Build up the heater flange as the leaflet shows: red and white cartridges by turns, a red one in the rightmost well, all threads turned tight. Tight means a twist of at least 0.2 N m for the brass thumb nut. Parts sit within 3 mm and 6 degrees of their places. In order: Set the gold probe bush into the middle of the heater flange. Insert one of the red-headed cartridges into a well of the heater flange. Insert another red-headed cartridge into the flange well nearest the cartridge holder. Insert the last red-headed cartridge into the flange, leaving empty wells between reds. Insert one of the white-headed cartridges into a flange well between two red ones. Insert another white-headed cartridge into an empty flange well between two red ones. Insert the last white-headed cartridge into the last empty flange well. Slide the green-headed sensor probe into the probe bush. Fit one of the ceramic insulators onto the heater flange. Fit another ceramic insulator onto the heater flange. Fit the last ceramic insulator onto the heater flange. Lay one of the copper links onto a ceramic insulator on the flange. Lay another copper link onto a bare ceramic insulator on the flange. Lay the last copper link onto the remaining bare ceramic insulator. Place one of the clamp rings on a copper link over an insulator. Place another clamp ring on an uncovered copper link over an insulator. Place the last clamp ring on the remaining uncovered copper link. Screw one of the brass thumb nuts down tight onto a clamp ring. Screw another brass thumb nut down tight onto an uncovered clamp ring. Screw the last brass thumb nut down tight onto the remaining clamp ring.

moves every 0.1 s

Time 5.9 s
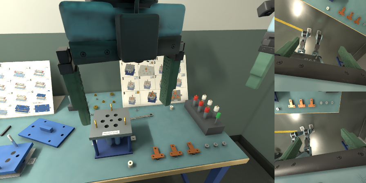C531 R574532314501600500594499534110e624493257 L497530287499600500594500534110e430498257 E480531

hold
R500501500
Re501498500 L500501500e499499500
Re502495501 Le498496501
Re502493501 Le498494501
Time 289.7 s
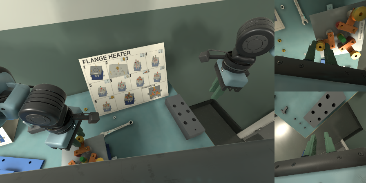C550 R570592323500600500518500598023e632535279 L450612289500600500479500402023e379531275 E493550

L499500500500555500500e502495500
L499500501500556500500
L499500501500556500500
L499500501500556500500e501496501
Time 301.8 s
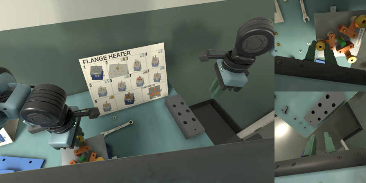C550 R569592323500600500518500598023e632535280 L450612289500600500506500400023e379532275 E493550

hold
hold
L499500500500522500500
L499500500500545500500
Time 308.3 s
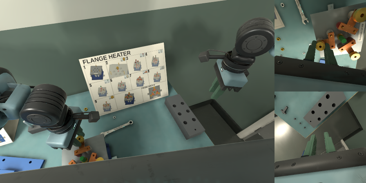C550 R570592323500600500518500598023e632535280 L450612289500600500486500401023e378533275 E493550

L499500500500550500500
L499500500500551500500
L499500500500535500500
hold
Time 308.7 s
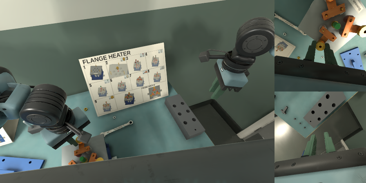C550 R570592323500600500518500598023e632535280 L450612289500600500428500431023e379531275 E493550

L499500500
L499500500500500500500
L499500500500502500500
L499500500500518500500e501495500
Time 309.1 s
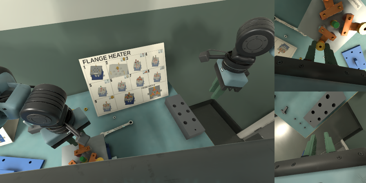C550 R570592323500600500518500598023e632535280 L450612289500600500426500433023e379531275 E493550

L499500500500539500500
L499500500500550500500
L499500500500552500500e501496500
L499500500500552500500
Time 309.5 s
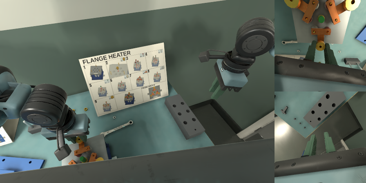C550 R570592323500600500518500598023e632535280 L450612289500600500400500494023e380529276 E493550

L500500500500553499500
L499500500500554499500e500496499
L499500500500554500500
L499500500500554500500
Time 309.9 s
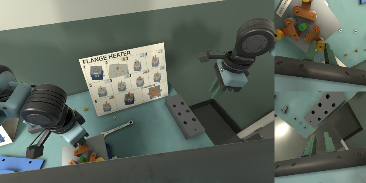C550 R570592323500600500517500598023e632535280 L450612289500600500427500569023e380528276 E493550

L499500500500551500500e502496500
L499500500500535500500
L499500500500514500500
hold
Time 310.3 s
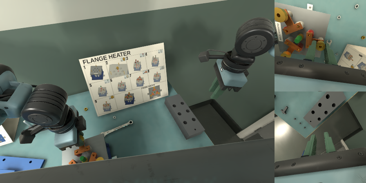C550 R569592323500600500518500598023e632535280 L450613289500600500470500595023e381527277 E493550

hold
L499500500500500500510
L499500500500500500509
hold
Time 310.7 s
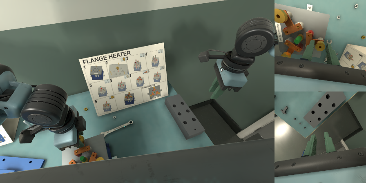C550 R570592323500600500517500598023e632535280 L450613289500600500471500596032e381527276 E493550

hold
L501500500500498500500
L500500500500481500500
L500500501500459500500
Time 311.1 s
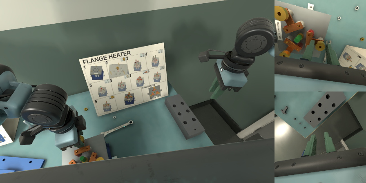C550 R569592323500600500518500598023e632535280 L450613289500600500460500591032e381528276 E493550

L499500501500447500500e499502500
L499500500500445500500
L500500499500444500500
L500500500500444500500e499502499
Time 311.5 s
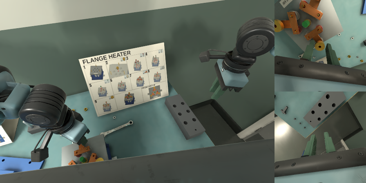C550 R570592323500600500518500598023e633535279 L450612289500600500410500543032e380529275 E493550

L500501500500444500500
L500500500500445500500
L499500500499444500500e498503499
L499500500499444501500
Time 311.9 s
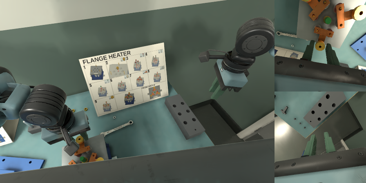C550 R570592323500600500518500598023e633535280 L450612289500600500413500451032e379530275 E493550

L500500500500444501500
L500500499500445500500e499503499
L500500499500444500500
L500500500500444501500
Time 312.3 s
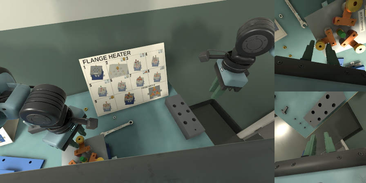C550 R570592323500600500518500598023e632535280 L450612289500600500469500405032e379532275 E493550

L500500500500445501500e500503501
L500500500500444500500
L500500499500444500500
L500500499500444500500e500503500
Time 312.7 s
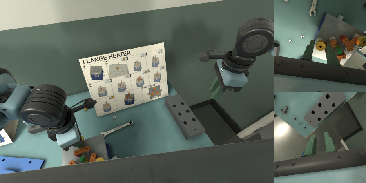C550 R570592323500600500518500598023e632535280 L450612289499600500559500420032e378534275 E493550

L501500500500444500500
L501500500500444500500
L500500500500444501500e500503500
L500500500500445501500
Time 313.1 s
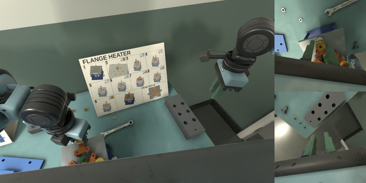C550 R570592323500600500518500598023e633535279 L450612288499600500598501481032e378535275 E493550

L501500500500444500500
L501501500500444500500e500503500
L500500500500445500500
L500499500500446500500
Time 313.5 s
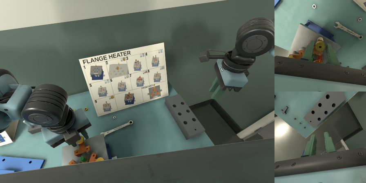C550 R570592323500600500518500598023e633535280 L450612289499600500573501568032e378537275 E493550

L500500500500463500500
L500500500500485500500
hold
hold
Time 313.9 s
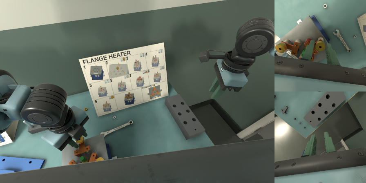C550 R570592323500600500518500598023e633535280 L450612289500600499546501589032e377538275 E493550

L500500500500501500468
hold
hold
hold
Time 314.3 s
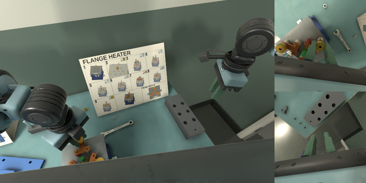C550 R570592323500600500518500598023e632535280 L450612289500600499547501588023e377538275 E493550

L500500500500501500500
L500500500500518500500e502496501
L500500500500540500500
L500500500500551500500
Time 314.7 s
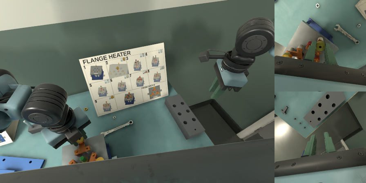C550 R570592323500600500518500598023e632535280 L450612289500600499570501571023e378537275 E493550

L500500499500553500500e502495502
L499500499500553500500
L499500499500553499500
L499500499500554499500e500495499
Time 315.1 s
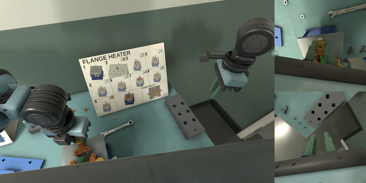C550 R570592323500600500518500598023e632535280 L450612289499600500599501489023e378536275 E493550

L499500500500554500500
L499500500500554500500
L499500500500553500500e500496500
L499500500500553500500
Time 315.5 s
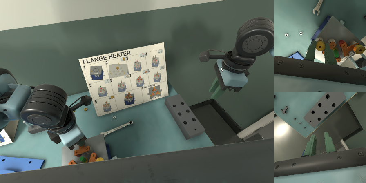C550 R570592323500600500518500598023e632535280 L450612289499600500560501420023e378534275 E493550

L499500500500554500500
L499500500500554500500e501495500
L499500500499554500500
L499500500499554500500
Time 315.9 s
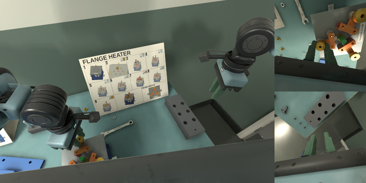C550 R570592323500600500518500598023e632535280 L450612289499600500483500401023e379532276 E493550

L499500500500554500500e501495500
L499500501500554500500
L499500501500554500500
L499500501500553500500e501495500
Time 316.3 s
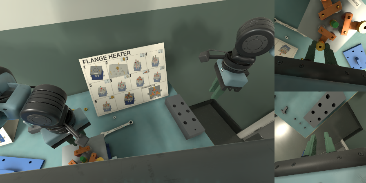C550 R570592323500600500518500598023e632535280 L450612289500600500417500444023e379531276 E493550

L499500501500554500500
L499500501500549500500
L500501500500542500500
L500501499500535500500e502496501
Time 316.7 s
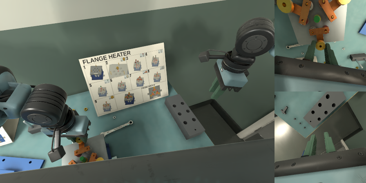C550 R570592323500600500518500598023e632535280 L450613289500600500400500507025e380530276 E493550

L499500499500528500500
L499500500500517500500
L499500500500506500500
hold
